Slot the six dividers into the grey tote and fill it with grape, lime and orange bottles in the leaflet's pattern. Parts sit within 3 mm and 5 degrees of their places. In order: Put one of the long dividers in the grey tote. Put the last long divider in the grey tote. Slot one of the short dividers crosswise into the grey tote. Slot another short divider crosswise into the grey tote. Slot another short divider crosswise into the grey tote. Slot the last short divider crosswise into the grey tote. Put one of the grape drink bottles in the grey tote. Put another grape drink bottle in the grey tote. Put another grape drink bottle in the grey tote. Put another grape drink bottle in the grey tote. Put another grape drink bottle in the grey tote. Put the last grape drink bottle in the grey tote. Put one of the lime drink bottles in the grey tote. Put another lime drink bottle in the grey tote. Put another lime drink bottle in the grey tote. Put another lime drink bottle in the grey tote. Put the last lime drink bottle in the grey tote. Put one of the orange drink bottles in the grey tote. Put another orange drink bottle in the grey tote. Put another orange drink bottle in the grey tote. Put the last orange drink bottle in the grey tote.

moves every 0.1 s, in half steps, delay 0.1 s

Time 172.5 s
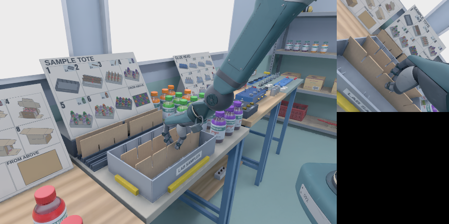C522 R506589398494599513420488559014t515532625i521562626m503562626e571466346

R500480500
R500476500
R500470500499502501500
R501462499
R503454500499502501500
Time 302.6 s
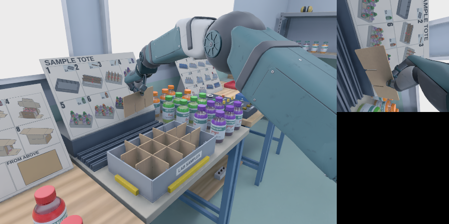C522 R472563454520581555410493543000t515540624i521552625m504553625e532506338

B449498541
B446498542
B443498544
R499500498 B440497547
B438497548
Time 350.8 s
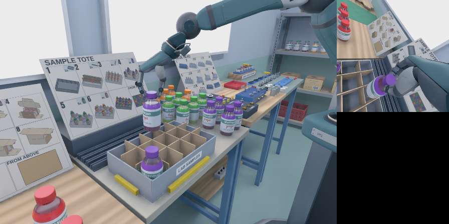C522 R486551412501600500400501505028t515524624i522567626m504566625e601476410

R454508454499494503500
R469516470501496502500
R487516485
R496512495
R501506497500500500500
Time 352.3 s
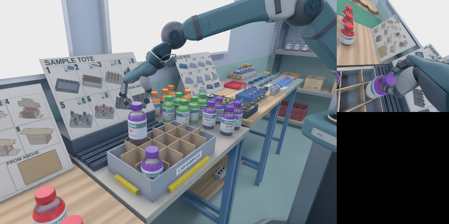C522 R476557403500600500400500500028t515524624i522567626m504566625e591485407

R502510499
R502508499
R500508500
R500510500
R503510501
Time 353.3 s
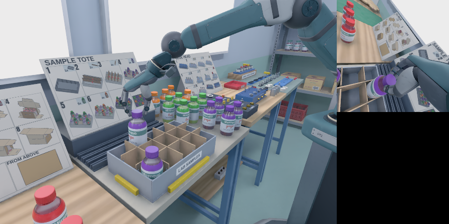C522 R476564403500600500400500500028t515524624i522567626m504566625e590486407

R500508500
R500508500
R500510500
R501510502
R503510501
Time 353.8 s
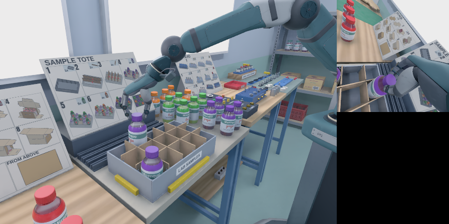C522 R476567403500600500400500500028t515524624i522567626m504566625e589488407

R502508499
R502508499
R500508500
R500510500
R500510500
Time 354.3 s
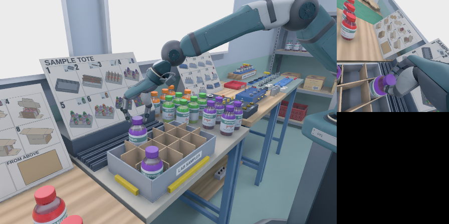C522 R476570403500600500400500500028t515524624i522567626m504566625e589488407

R500508500
R500508500
R502508499
R502510499
R500510500
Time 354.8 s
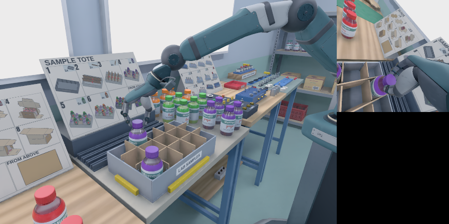C522 R476573403500600500400500500028t515524624i522567626m504566625e588489407

R500510500
R500508500
R503508501
R503508501
R500506500
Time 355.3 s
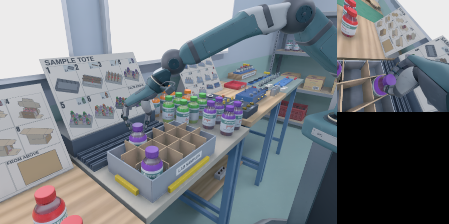C522 R476576403500600500400500500028t515524624i522567626m504566625e587490407

R500504500
R500504500
R500504500
R500506500
R500498500
hold
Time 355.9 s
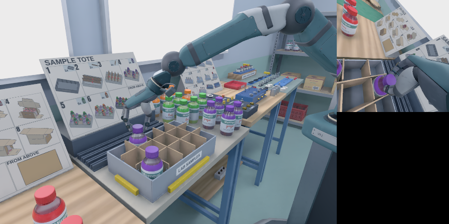C522 R476577403500600500400500500028t515524624i522567625m504566625e586491407

hold
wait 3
R500500500t503518495i498486496m501495498
Rt501508499i499494499m501498500
Rt500499500i500501500m500501500
Rt500498500i501503500m499503500
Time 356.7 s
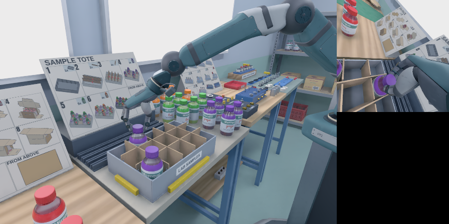C522 R476577403500600500400500500028t515523624i521568626m504566625e587491407

Rt500496500i501505500m499505500
Rt500490500i500512500m500512500
Ri500509500
Rt500496500
hold
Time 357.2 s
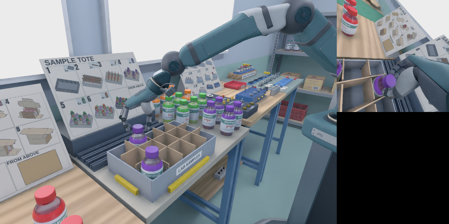C522 R476577403500600500400500500049t515514625i522579626m503577625e587491407

hold
Rt500501500i499500500
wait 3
R500496500
R500490500
R500482500
R500472500
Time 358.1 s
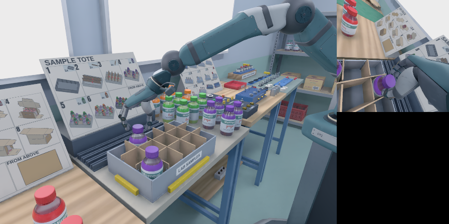C522 R476576403500600500400500500050t515514625i521580626m504579625e587490407

R500462500
R503454501
R513450507500502500500
R524450516
R546468527500504500500
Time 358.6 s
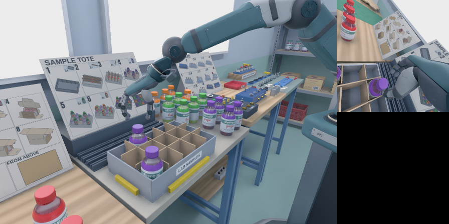C522 R477566404500600500400500500050t515514625i521580626m504579625e590486407

R567490540500508500500
R577498545500510500500
R578500547499510498500
R578500547499510498500
R578500549501510497500
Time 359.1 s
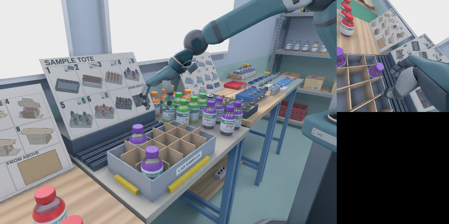C522 R497562415500600500400500509050t515514625i521580626m504579625e608472411

R578498549501510497500
R578500549500510500500
R576500549500512500500
R576500549499512498500
R576500549499512498500
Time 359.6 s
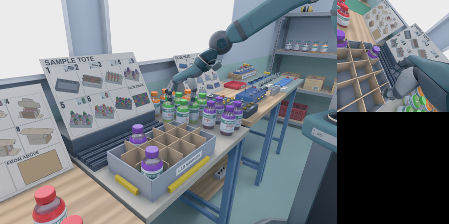C522 R515562427499600500402499518050t515514625i521580626m504579625e620465412

R577500551499514498500
R577500551499514498500
R579500551501514497500
R579500551499516498500
R580500552499518498500
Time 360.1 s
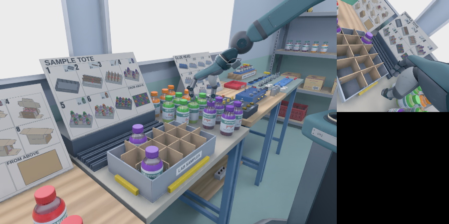C522 R538562441499600500405500532050t515514625i521580626m504579625e638460412

R578500553499518498500
R578500553502518499500
R578500553502520499500
R578500553499522498500
R572506549499520498500
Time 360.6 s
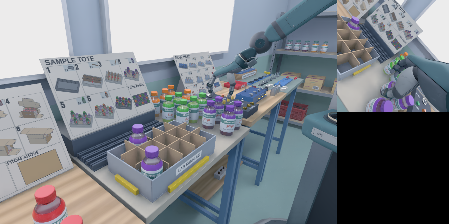C522 R559562454499600500413499549050t515514625i521580626m504579625e650459408

R561516541501518497500
R538526528
R517532514502504499500
R506526506
R501516504
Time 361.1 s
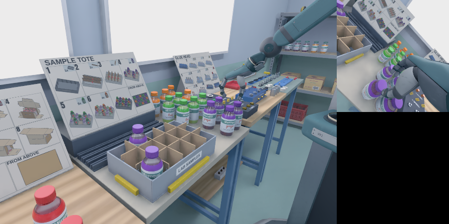C522 R569567461500600500418500558050t515514625i521580626m504579625e651459408

R501508502
hold
hold
hold
R500504500
R499508498
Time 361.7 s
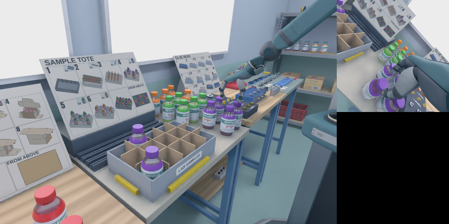C522 R570569461500600500418500558050t515514625i521580626m504579625e650459409

R501516497
R501522496
R499524498
R499524498500500500500
R499524498
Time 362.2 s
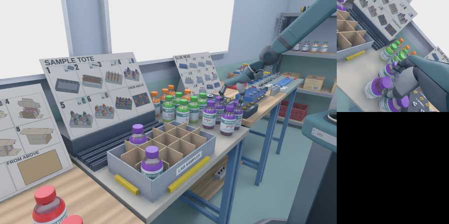C522 R570574461500600500418500558050t515514625i521580626m504579625e647459411

R500520500
R500514500
R500508500
R500504500
hold
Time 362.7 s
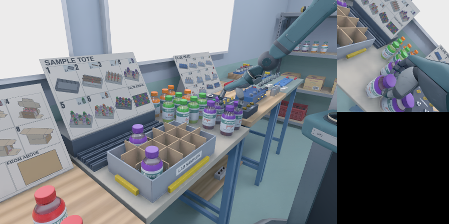C522 R570579460500600500418500558050t515514625i521580626m504579625e643460414

hold
Rt500505500i500495500m500495501
hold
Rt500505500i500494500m500495500
Rt500505500i500494500m500494500
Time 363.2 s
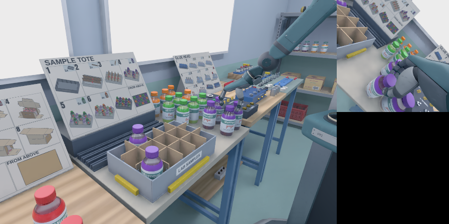C522 R570579460500600500418500558042t515518625i521575626m504575626e643460414

Rt500504500i500494500m500494500
Rt500505500i500494500m500494500
Rt500505500i500498500m500494500
Rt500500499m500494500
Rt500504499i500495499m501498499
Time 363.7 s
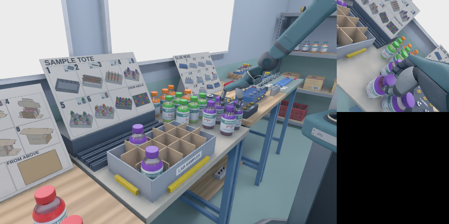C522 R570579461500600500418500558031t515523625i521570626m504567626e643460414

Rt501513497i500489498m501496498
Rt501518496i500488497
Rm500496498
Rm500495498
hold
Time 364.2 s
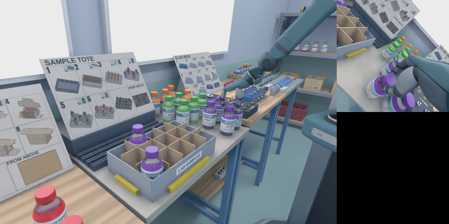C522 R570579460500600500418500558028t515523624i521567626m504566625e643460414

R500498500
R500494500
R500486500t502518496i499489497
R500476500t502520495i499487496m500494498
R500460500t502522494i499486495m500493497
R500444500i499485496
R500436500
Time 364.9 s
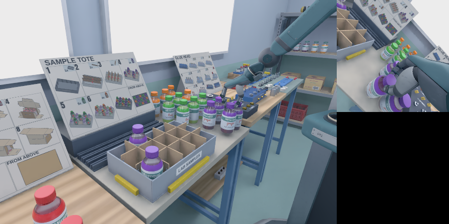C522 R570574460500600500418500558028t515524624i521567626m504566625e647459411

R498436501
R495436497499498498500
R489438493499496498500
R477446480500492500500
R461456468500488500500
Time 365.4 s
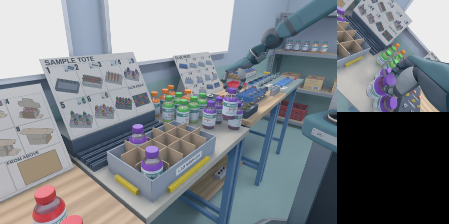C522 R569557460500600500417500556028t515524624i521567626m504566625e657459404

R449472457500484500500
R443488451500480500500
R439496446500480500500
R436498445498480501500
R436500445498482501500
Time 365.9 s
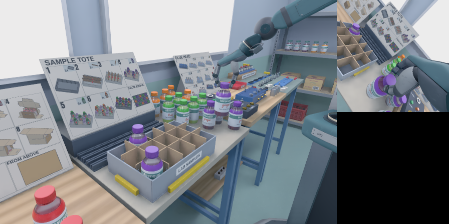C522 R556551449501600500410501543028t515524624i521567626m504566625e655459406

R436500445499482503500
R436500445501482502500
R438500444501484502500
R436500445498484501500
R436498445498484501500
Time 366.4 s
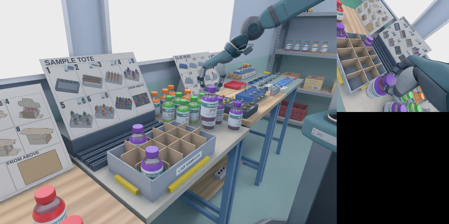C522 R539551435501600500404500527028t515524624i521567626m504566625e644459409

R436498445499486503500
R439498446499486503500
R441498445500486500500
R438498444500486500500
R438498444499488503500
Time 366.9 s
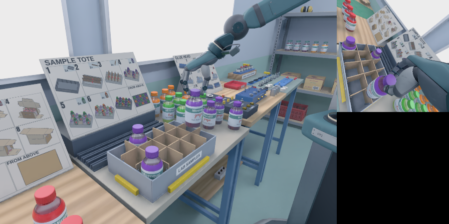C522 R523551421501600500401501513028t515524624i521567626m504566625e631461410

R439498446499490503500t503522494i499485495m501494498
R441498447501490502500
R441500447500488500500
R441500445500490500500
R439498446499490503500
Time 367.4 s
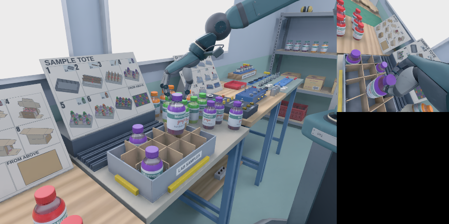C522 R506551407501600500400501502028t516524624i521567626m504566625e617466407

R439498446499490503500
R442498449501492502500
R456508461500494500500
R473516475501496502500
R488516487
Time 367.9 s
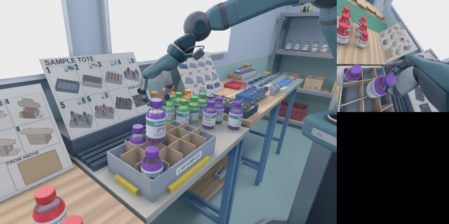C522 R491552393501600500400501494028t516524624i521567626m504566625e604474404

R496512495
hold
hold
hold
R500500500500500500500
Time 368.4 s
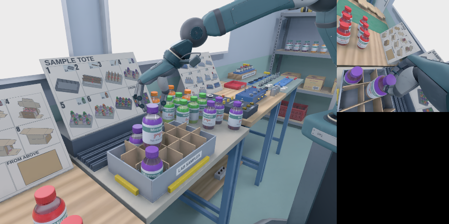C522 R489555392500600500400500493028t516524624i521567626m504566625e602476403

R500506500
R500508500
R500508500
R500508500
R500510500
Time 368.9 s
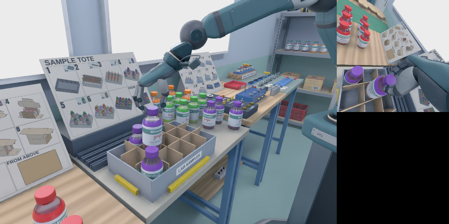C522 R489557392500600500400500493028t516524624i521567626m504566625e602476403

R500510500
R500510500
R500510500
R500510500
R501508502
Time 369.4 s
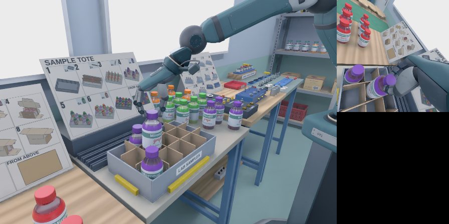C522 R489560392500600500400500493028t516524624i521567626m504566625e601477403

R501508502
R500508500
R500508500
R502508499
R502508499
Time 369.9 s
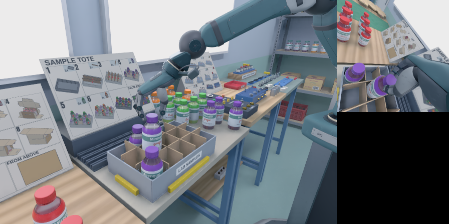C522 R489563392500600500400500493028t516524624i521567626m504566625e600478403

R500508500
R500510500
R500510500
R500510500
R500510500
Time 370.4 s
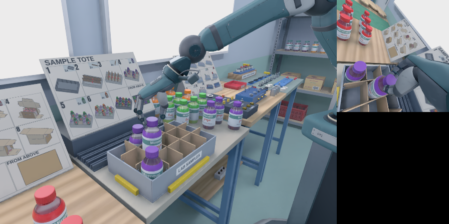C522 R489566392500600500400500493028t516524624i521567626m504566625e599478403

R501508502
R503508501
R502508499
R500510500
R500510500
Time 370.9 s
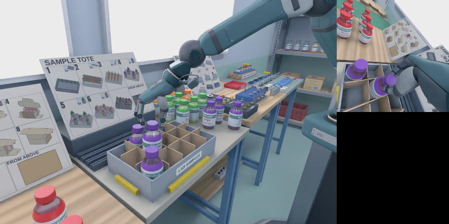C522 R489569392500600500400500493028t516524624i521567626m504566625e598479403

R500508500
R500508500
R500508500
R500508500
R500508500
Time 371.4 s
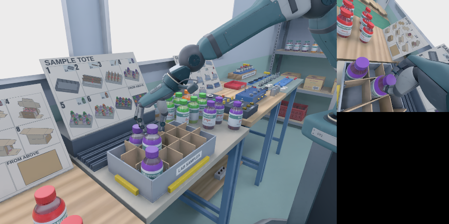C522 R489572392500600500400500493028t516524624i521567626m504566625e597480403

R500510500
R500510500t501523494m500495499
R501508502
R501508502
R501508502
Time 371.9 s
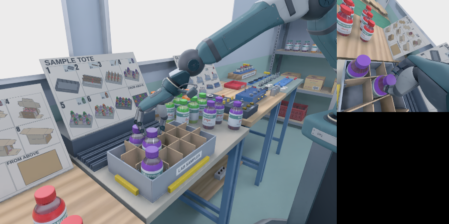C522 R489575392500600500400500493028t515524624i521567626m504567626e595481403

R500508500
R502508499
R502508499
R500506500
R500506500
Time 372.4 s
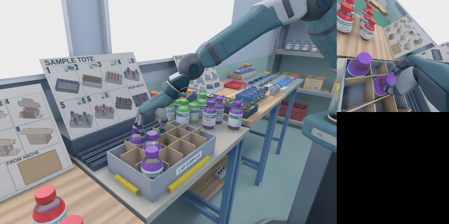C522 R489577392500600500400500493028t515524624i521568626m504567626e595482403

R500498500
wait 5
R501500502t502515496i500489497m500495498
Rt500505499i500497499m500499499
Rt500499500i500501500m500501500
Rt500497500i500503500m500504500
Rt500495500i500505500m500507500
